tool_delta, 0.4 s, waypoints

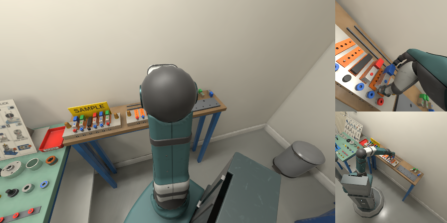R -61 515 608, 11 99 4, -27 -1 96, 43, tips 15 8 124, 15 87 125, 7 45 63. Base. Head -53 44. Camera 600, 0 69 72, 100 0 0

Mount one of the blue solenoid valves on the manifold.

R503500503500500500485t501521498i502479498m500500500 B500500500
